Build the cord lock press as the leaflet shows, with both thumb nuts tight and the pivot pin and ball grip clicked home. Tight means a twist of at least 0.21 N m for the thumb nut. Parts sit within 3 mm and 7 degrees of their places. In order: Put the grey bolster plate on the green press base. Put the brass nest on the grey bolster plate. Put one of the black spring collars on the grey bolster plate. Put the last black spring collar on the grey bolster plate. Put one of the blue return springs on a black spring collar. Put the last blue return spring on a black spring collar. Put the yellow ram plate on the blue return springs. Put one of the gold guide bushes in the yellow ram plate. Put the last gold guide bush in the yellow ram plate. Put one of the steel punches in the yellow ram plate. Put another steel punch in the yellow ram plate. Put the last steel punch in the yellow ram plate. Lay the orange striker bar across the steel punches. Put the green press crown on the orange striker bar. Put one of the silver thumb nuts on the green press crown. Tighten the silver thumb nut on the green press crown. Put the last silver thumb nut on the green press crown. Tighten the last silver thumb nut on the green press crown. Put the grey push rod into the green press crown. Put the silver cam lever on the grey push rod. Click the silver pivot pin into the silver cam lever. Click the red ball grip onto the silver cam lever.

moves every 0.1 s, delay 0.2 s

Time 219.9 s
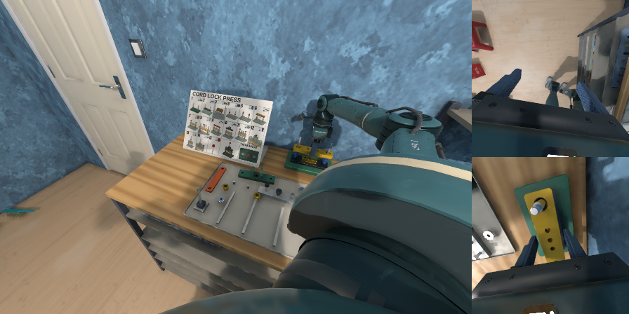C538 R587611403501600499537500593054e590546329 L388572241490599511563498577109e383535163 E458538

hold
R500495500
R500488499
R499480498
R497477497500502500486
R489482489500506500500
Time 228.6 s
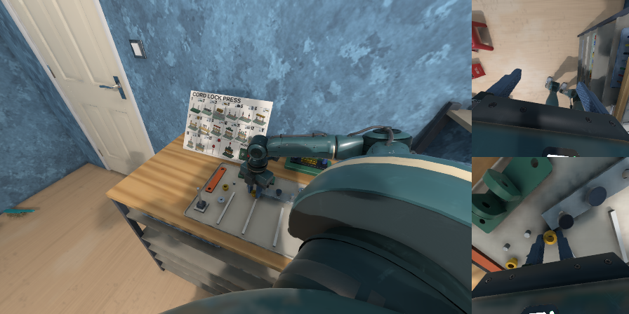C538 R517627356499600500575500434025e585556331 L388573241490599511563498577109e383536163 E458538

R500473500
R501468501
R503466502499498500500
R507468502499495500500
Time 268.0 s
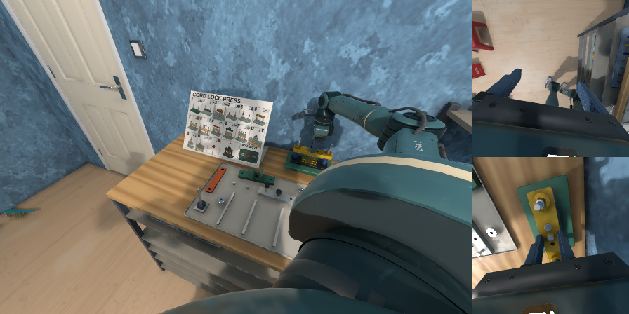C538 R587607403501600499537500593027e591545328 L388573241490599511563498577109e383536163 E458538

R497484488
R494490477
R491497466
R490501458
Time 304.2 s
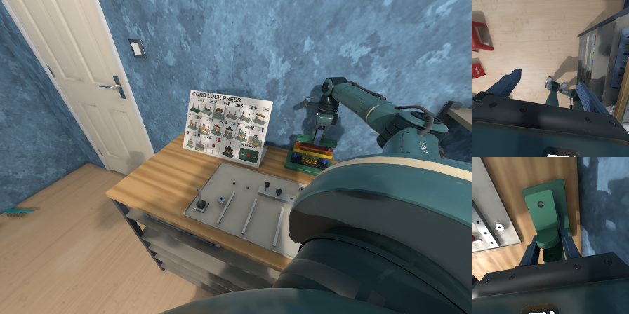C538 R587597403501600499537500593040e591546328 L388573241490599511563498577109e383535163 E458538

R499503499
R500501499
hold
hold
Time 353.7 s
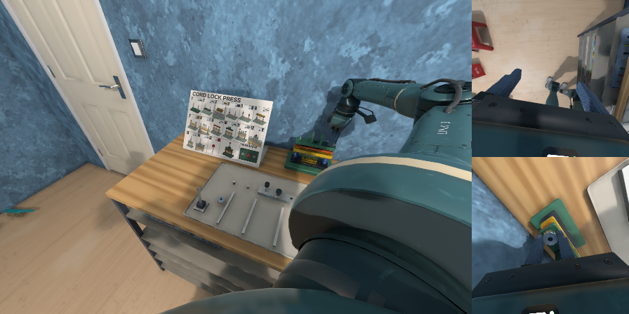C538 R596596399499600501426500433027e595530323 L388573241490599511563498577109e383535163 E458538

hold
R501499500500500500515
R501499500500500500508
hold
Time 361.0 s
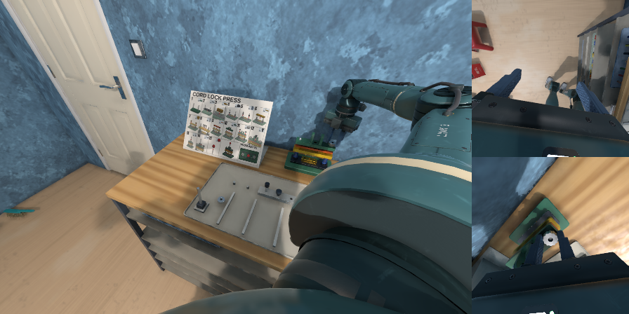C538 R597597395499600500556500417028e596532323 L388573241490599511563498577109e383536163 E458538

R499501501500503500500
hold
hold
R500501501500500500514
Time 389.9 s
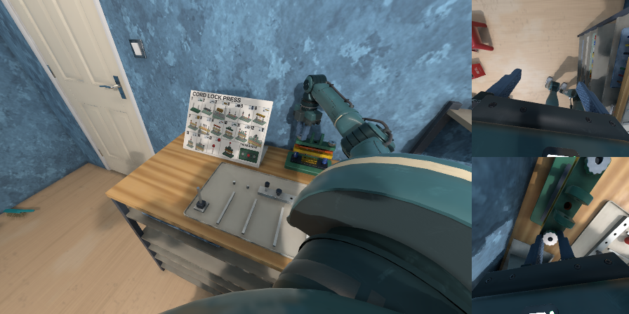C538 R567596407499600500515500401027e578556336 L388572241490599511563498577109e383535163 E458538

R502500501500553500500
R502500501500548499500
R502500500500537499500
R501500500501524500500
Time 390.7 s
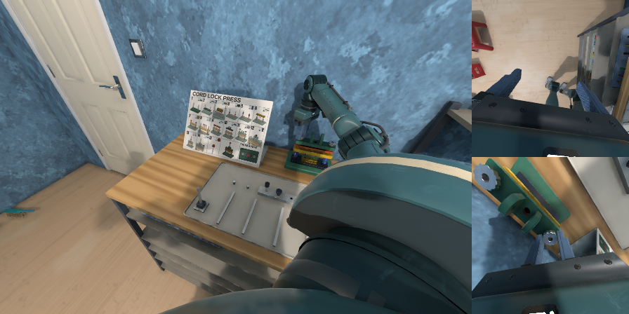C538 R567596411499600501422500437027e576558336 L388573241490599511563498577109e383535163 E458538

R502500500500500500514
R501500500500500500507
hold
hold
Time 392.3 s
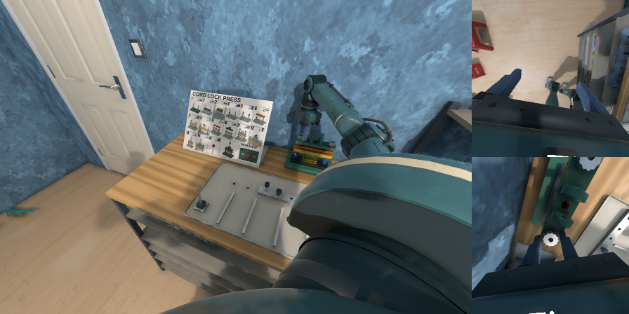C538 R568596407499600500534500406034e578556336 L388573241490599511563498577109e383535163 E458538

R501500500500448500500e503494500
R500500500499448500500
R500499500500448500500
R499500500500447500500
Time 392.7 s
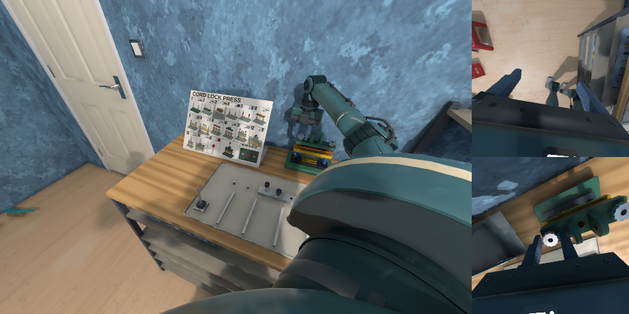C538 R570596406499600499590500456034e579555336 L388573241490599511563498577109e383535163 E458538

R501500500500447500500
R500500500500448500500
R500500501500448500500
R500500500500448500500
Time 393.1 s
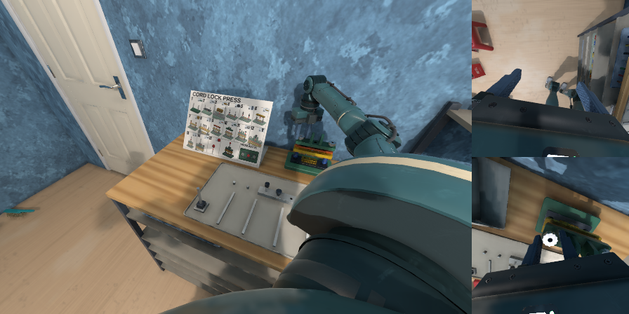C538 R572596407500600499595500530034e579554336 L388573241490599511563498577109e383535163 E458538

R500500500500448500500
R500499500500448499500
R500500501500450500500
R500500500500458500500
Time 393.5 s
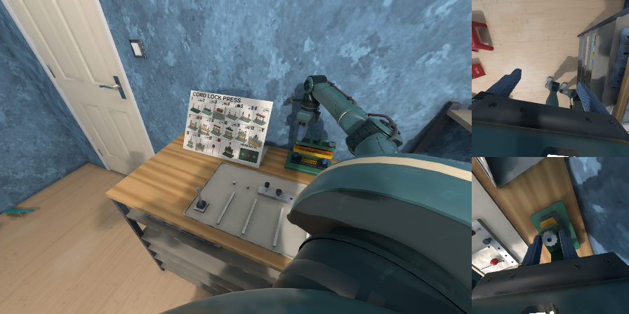C538 R573596409501600499540500592034e580553336 L388573241490599511563498577109e383535163 E458538

R500500500500469500500
R500500500500483500500
hold
hold
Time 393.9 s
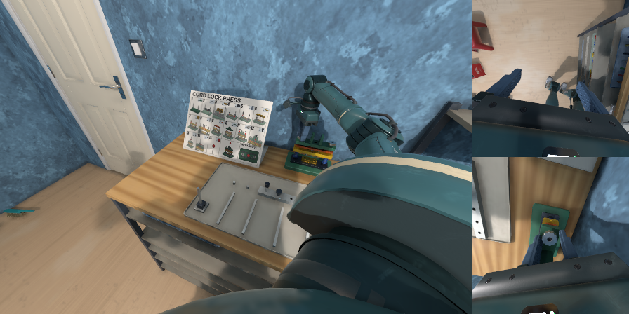C538 R572596411501600500490500599034e580553336 L388573241490599511563498577109e383535163 E458538

R500500500500500500465
hold
hold
hold
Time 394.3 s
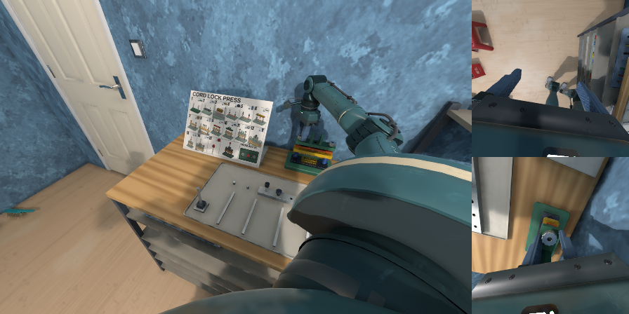C538 R572596411501600499485501599028e580553336 L388573241490599511563498577109e383536163 E458538

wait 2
R500500501500502500500
R500500500501511500500
R500500500501522500500
R500500501500536500500
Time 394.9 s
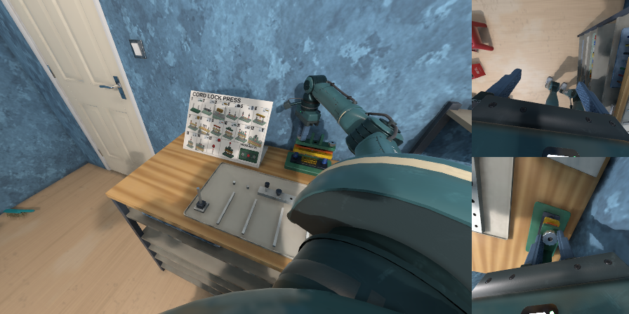C538 R572596411501600499487501599027e580553336 L388573241490599511563498577109e383536163 E458538

R500500501500547500500e499499501
R500500501500552500500
R500500501500552500500
R500500501500553500500
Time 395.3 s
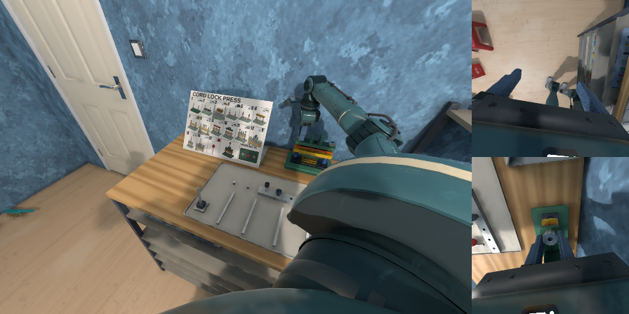C538 R573596409501600499541501591027e580553336 L388573241490599511563498577109e383536163 E458538

R500500501500553500500
R500500502500552500500
R500499502500553500500
R501499502501553499500
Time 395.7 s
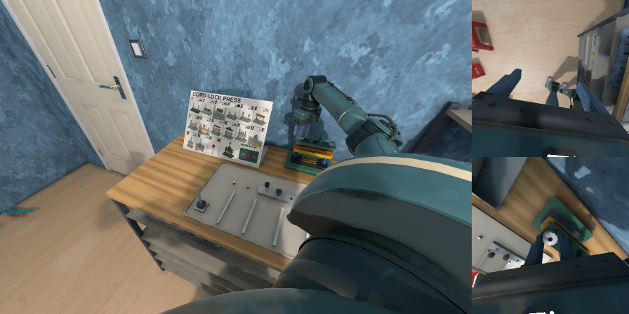C538 R572596407500600498593501538027e579554336 L388573241490599511563498577109e383535163 E458538

R501500502501553499500
R501500502501553499500
R501500502501553499500
R502499502501553499500
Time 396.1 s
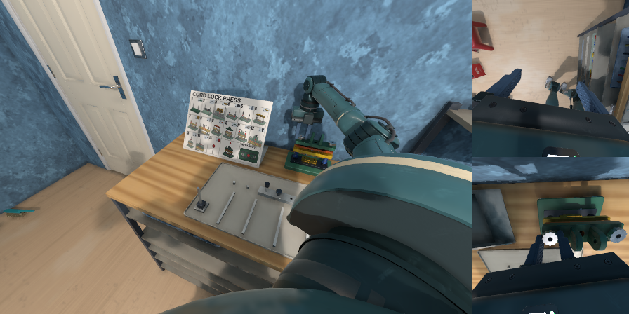C538 R570596406499600498596500473027e579555336 L388573241490599511563498577109e383535163 E458538

R502499502501553499500e500500500
R502499502501553499500
R502499502500553499500
R502499502500553499500
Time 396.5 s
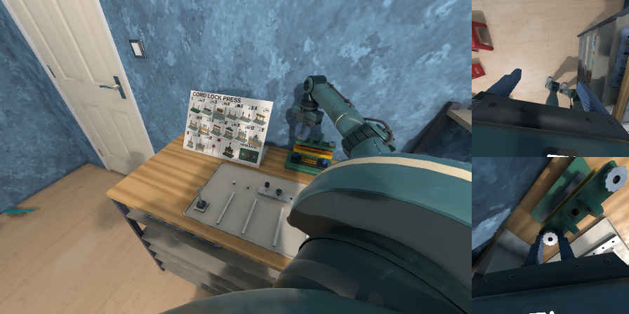C538 R568597407498600499542500409027e578556336 L388573241490599511563498577109e383535163 E458538

R502499501500553499500
R502499501501553499500
R502499501501551499500
R502499501500542499500e500500500
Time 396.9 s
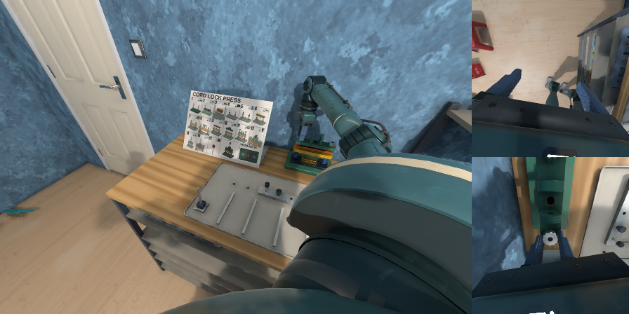C538 R566597409499600500467500405027e577558336 L388573241490599511563498577109e383536163 E458538

R502499501500531499500
R502499501500517499500
hold
hold
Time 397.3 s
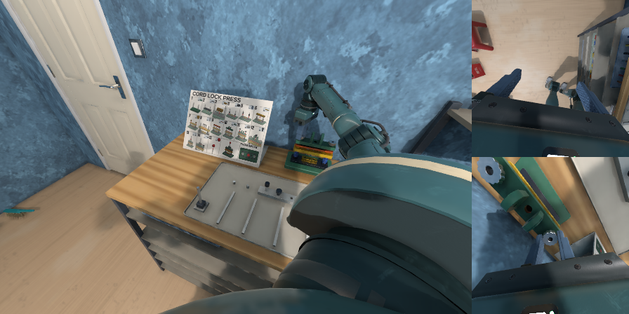C538 R567596411499600501423500436027e576557337 L388572241490599511563498577109e383535163 E458538

R502499500501500500515
R502499500501500500508
hold
hold
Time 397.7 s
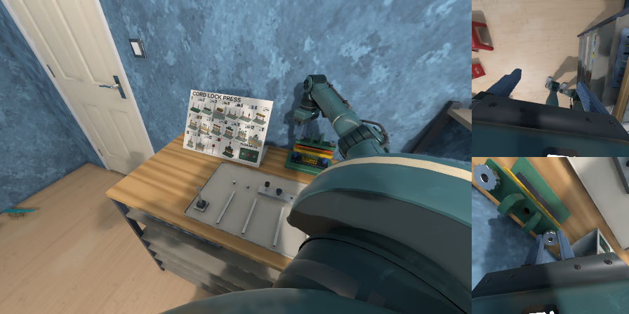C538 R567596411499600501422500438029e577558336 L388572241490599511563498577109e383535163 E458538

R500500500500498499500
R500500500500490500500
R500500500500478500500
R500500500500464500500
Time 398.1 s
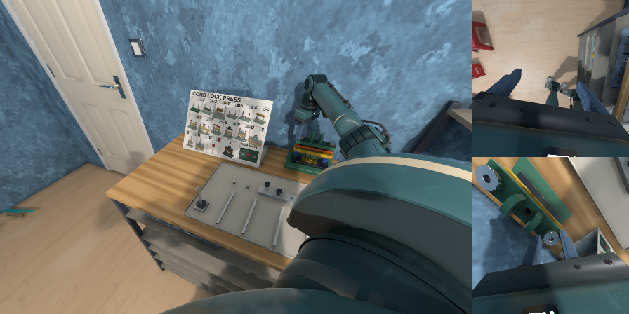C538 R567596411500600501423501437035e577557336 L388572241490599511563498577109e383535163 E458538

R499500500500454500500
R500500500500449500500
R500500500499448500500
R500500500499447500500
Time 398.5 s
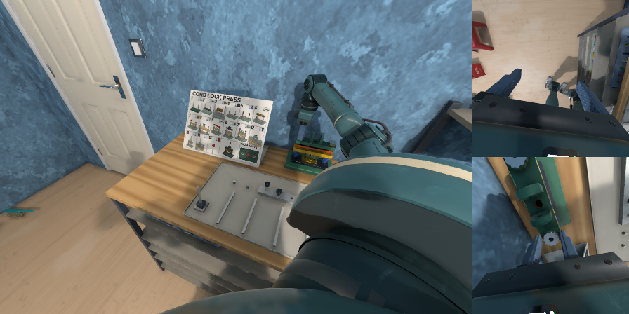C538 R567596409499600501468501405035e578556336 L388572241490599511563498577109e383535163 E458538

R500501500500447500500
R500500500500447500500
R500500500500448500500
R500499500500448500500
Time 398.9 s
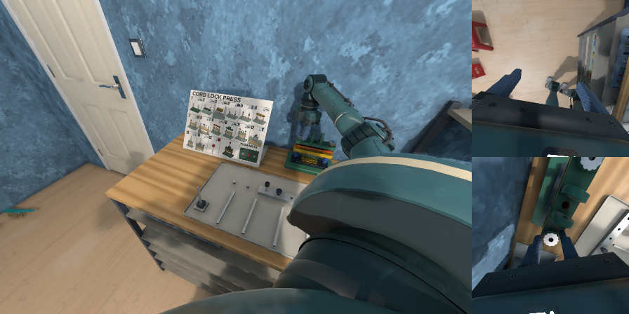C538 R568596407499600500543500410035e578555336 L388572241490599511563498577109e383535163 E458538

R500499500500448500500
R500499500500448500500
R500500500500448500500e502494500
R500500500500447500500
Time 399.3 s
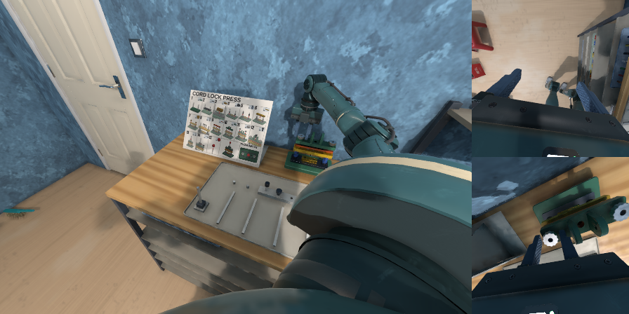C538 R570595406500600499593500464035e579554336 L388572241490599511563498577109e383535163 E458538

R500500500500448500500
R500501500500448500500
R500500500500447500500
R500500500500448500500
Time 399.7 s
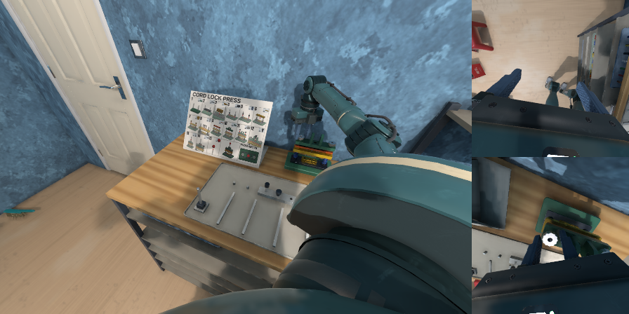C538 R572597407500600499592500538035e580554336 L388573241490599511563498577109e383536163 E458538

R500500500500448500500
R500500500500447500500
R500499500500449500500
R500500500500459499500
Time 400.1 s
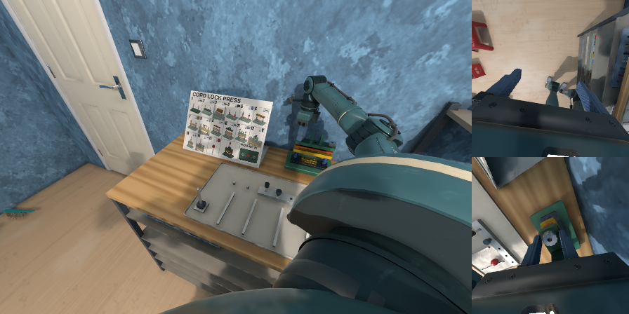C538 R573597409501600499549500587035e580553336 L388573241490599511563498577109e383536163 E458538

R500500500500470499500
R500500500500483500500
hold
hold
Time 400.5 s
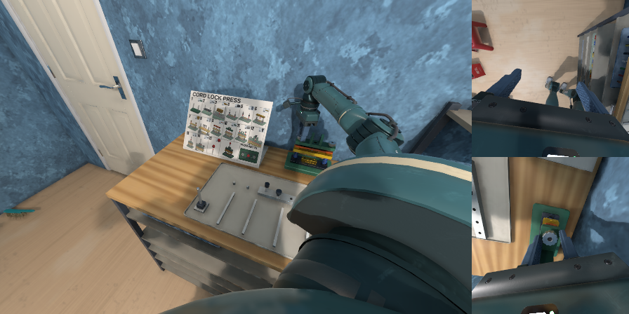C538 R572596411502600500487500599035e580552336 L388573241490599511563498577109e383536163 E458538

R500500500500501500465
hold
hold
hold
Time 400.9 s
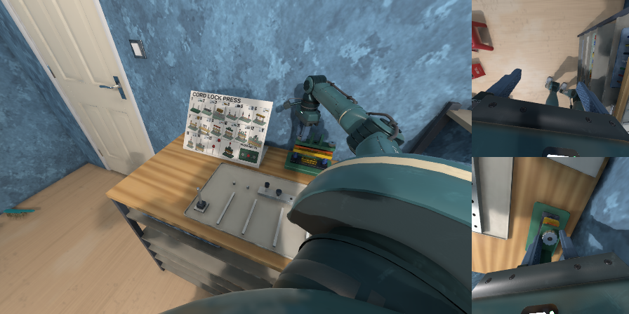C538 R572596411501600500485500599029e580552335 L388573241490599511563498577109e383536163 E458538

hold
R500501501
R500501501500501500500
R500501501500510500500
R500501501500522500500
R500501501500536500500
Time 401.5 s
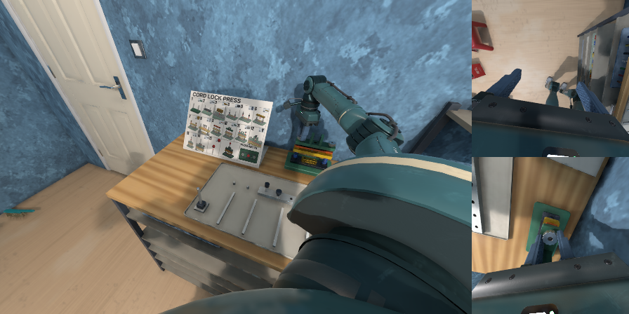C538 R572596411501600500490500600027e580553336 L388573241490599511563498577109e383536163 E458538

R500501501500547500500
R500501501500552500500
R500501501500553500500e501499500
R500501501500553500500
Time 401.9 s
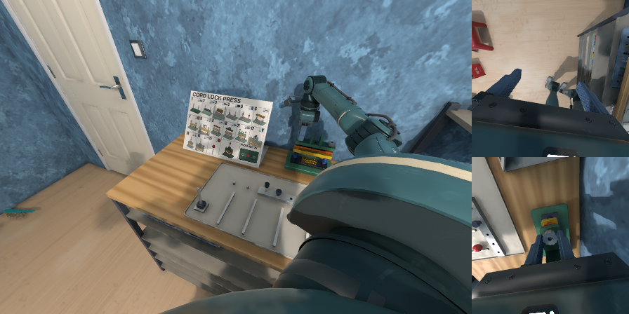C538 R573596409501600499549500587027e579553336 L388573241490599511563498577109e383536163 E458538

R500501501500553500500
R500501502500553500500
R501501502500553500500
R501501502501553500500
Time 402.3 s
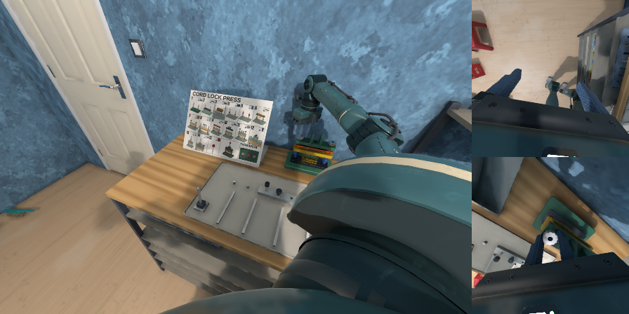C538 R572596407500600498596501529027e580553336 L388572241490599511563498577109e383535163 E458538

R501501502501553499500
R501501502500553499500
R501501502500553499500
R501500502501553499500
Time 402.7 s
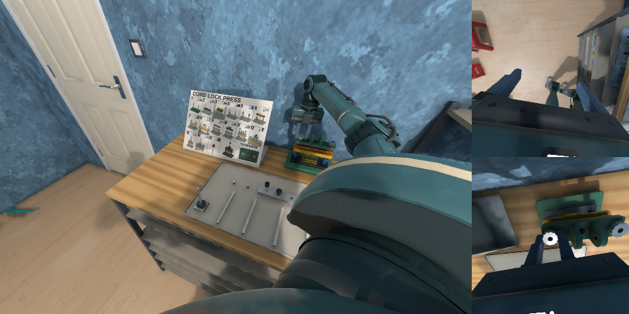C538 R570596406499600499593500464027e579554336 L388572241490599511563498577109e383535163 E458538

R501500502501554499500
R501500501501553499500
R501500501501554499500
R501500501500554500500
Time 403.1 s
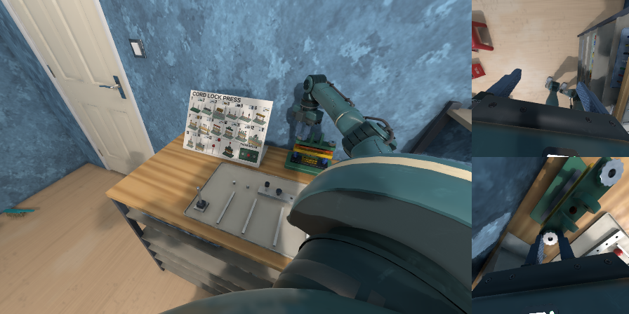C538 R568596407499600499542500409027e578555336 L388572241490599511563498577109e383535163 E458538

R501500501500553500500e498501501
R501500501500553499500
R501500501500551499500
R501500501500542500500
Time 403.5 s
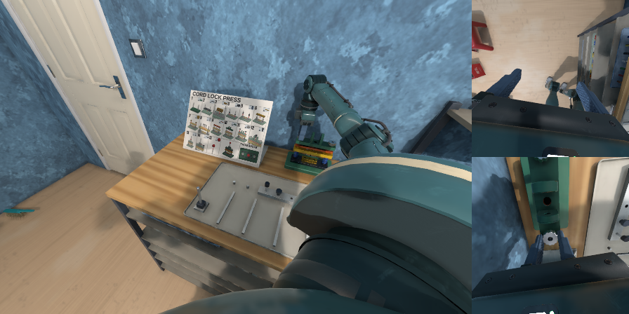C538 R566596409499600500459500409027e577557336 L388572241490599511563498577109e383535163 E458538

R501500501501531500500
R501500501501517500500
hold
hold
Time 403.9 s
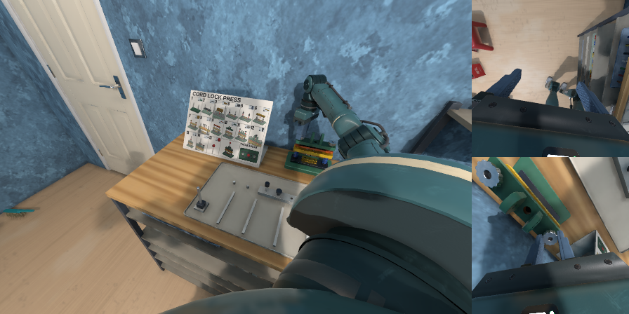C538 R567596411499600501422500437027e577558336 L388572241490599511563498577109e383535163 E458538

R501500501500500500515
R501500501500500500508
hold
hold
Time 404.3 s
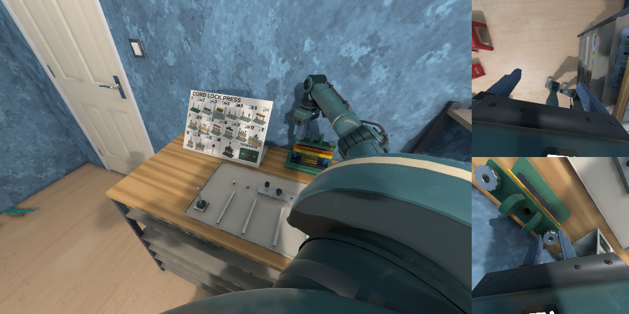C538 R567596411499600501422500438035e576558336 L388572241490599511563498577109e383535163 E458538

R500500500500498500500
R500500500500490500500
R500501499500478500500
R500500499500464500500
R500500500500454500500
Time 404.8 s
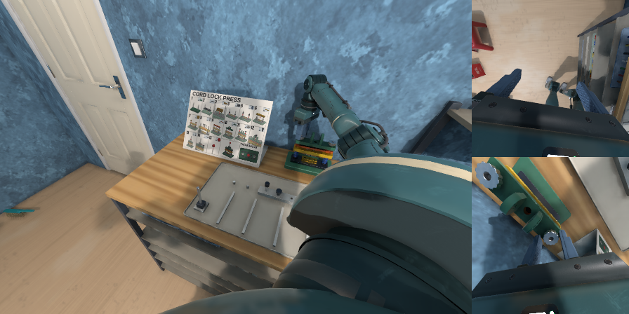C538 R567596411499600501428500430035e576558336 L388572241490599511563498577109e383535163 E458538

R500500501500449500500
R500500500500448500500
R500500500500448500500
R500500500500448500500
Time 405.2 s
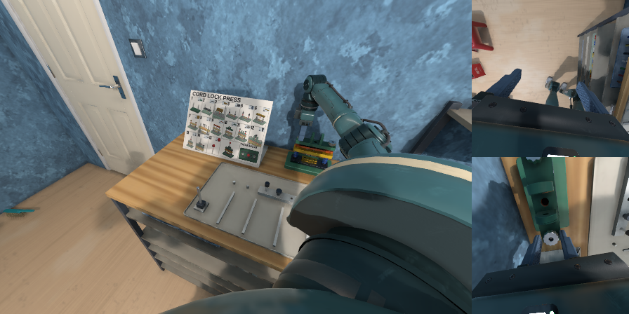C538 R567596409499600500487500401035e577557336 L388572241490599511563498577109e383535163 E458538

R500500500500447500500e504494499
R500500500500447500500
R500500500500448500500
R500500500500447500500
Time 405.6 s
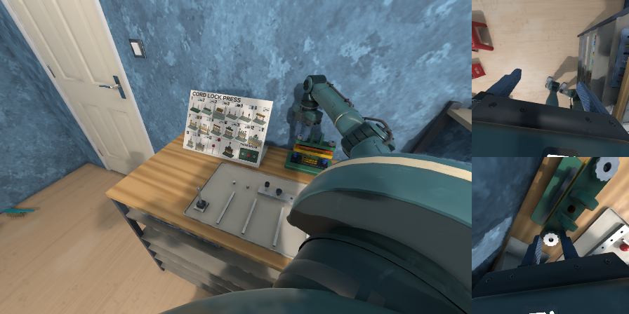C538 R568596407499600500551500414035e578555336 L388572241490599511563498577109e383535163 E458538

R500500500500448500500
R500500500499448500500
R500500500499448500500
R500500500500447500500
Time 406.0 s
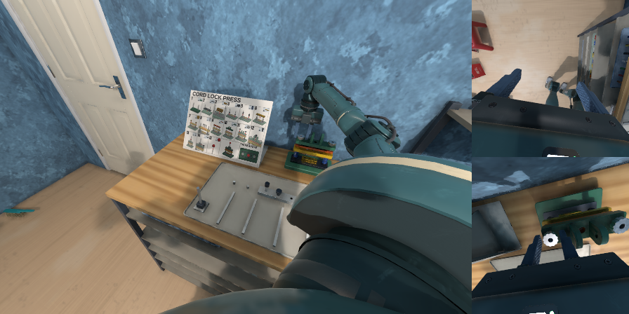C538 R570596406500600499596500473035e579554336 L388573241490599511563498577109e383535163 E458538

R500500500500448500500
R501500499500447500500
R500500500500448500500
R501500500500448500500
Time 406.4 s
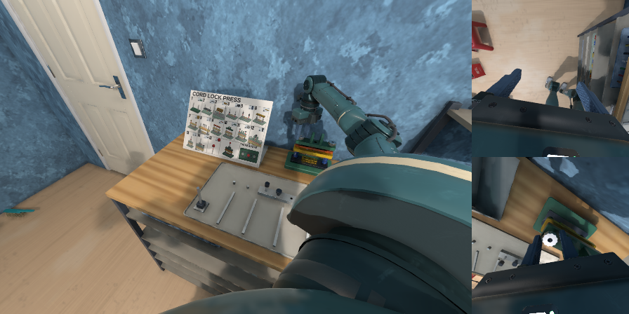C538 R572596408501600499588500547035e579553336 L388572241490599511563498577109e383535163 E458538

R500500500500447500500
R500500500500449500500
R500500500500459500500
R500500500500470500500
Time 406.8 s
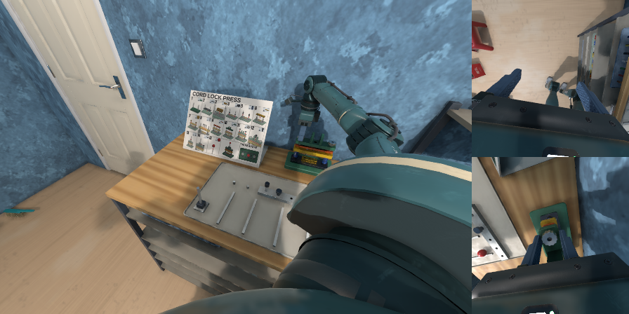C538 R573596410501600500531500595035e580553335 L388572241490599511563498577109e383535163 E458538

R500499500500483500500
hold
R500500500
R500501500500501500465
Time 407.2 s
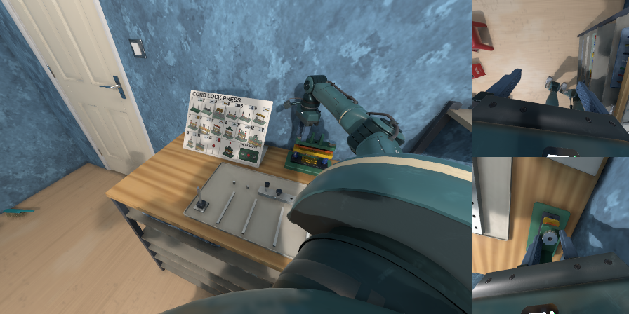C538 R572596411501600500485500599035e580552335 L388572241490599511563498577109e383535163 E458538

hold
hold
hold
hold
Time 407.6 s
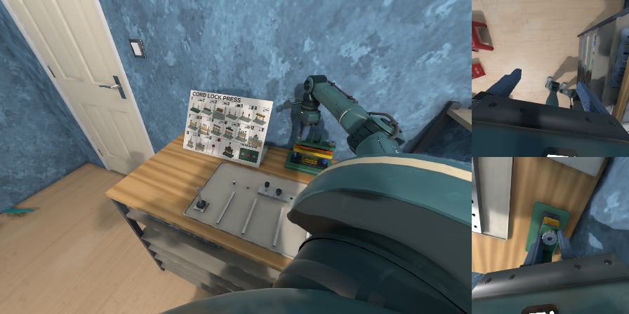C538 R573596411501600500485500599028e580552335 L388572241490599511563498577109e383535163 E458538

hold
R500500501500502500500
R500500501500510500500
R500500501500522500500e500497500
R500500501500536500500
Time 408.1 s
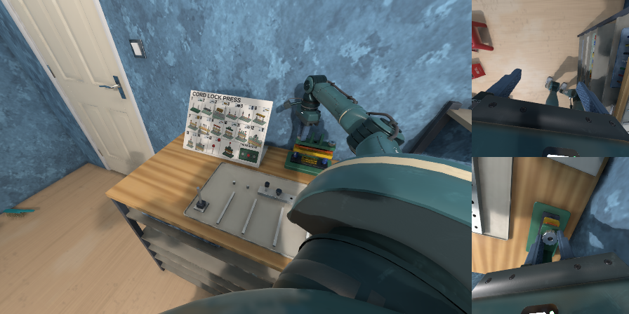C538 R573596411501600500491500600027e580552336 L388572241490599511563498577109e383535163 E458538

R499500501500546500500
R499500501500551500500
R499500502500553500500
R500500502500553500500
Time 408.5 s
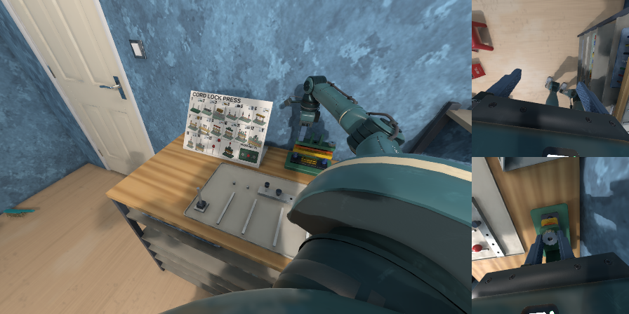C538 R573597409501600499549500587027e580553336 L388573241490599511563498577109e383536163 E458538

R500500502501553500500
R500500502501553500500
R500500502501553500500
R500500503501553499500
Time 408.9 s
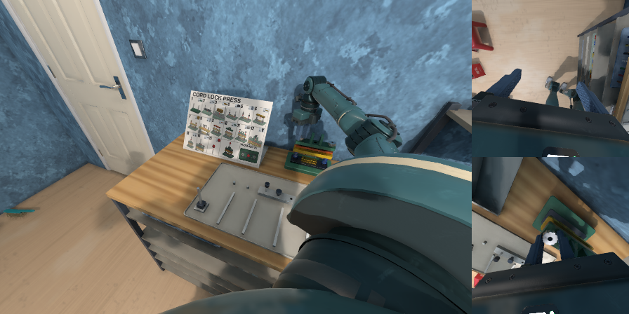C538 R572597407500600498593501538027e580554336 L388573241490599511563498577109e383536163 E458538

R500500503501554499500
R501500503501553499500
R501500503501553499500
R501500503501553499500e500500500
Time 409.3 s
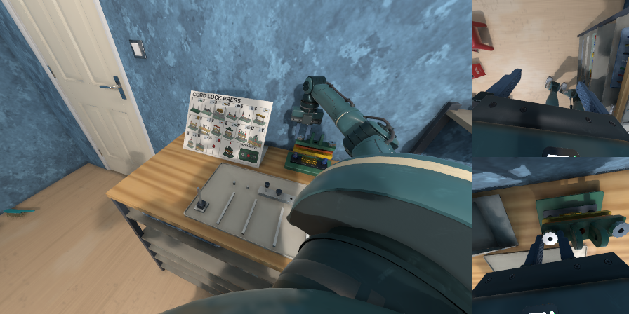C538 R569597406499600498589500455027e578555336 L388573241490599511563498577109e383536163 E458538

R501500502501554499500
R502500502501553499500
R502499502501553499500
R502499502501553499500
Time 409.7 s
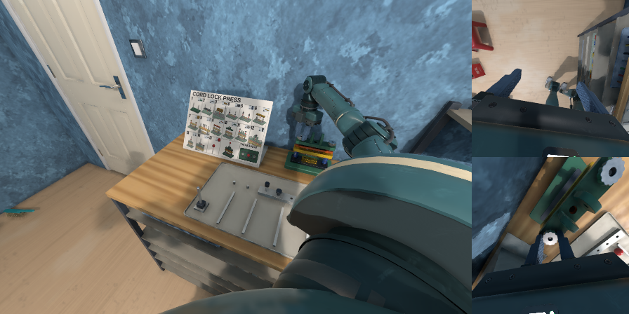C538 R567596407498600499534500406027e578555336 L388572241490599511563498577109e383535163 E458538

R502499501501554499500
R502499501500554499500
R502499501500552499500
R502499501500542499500
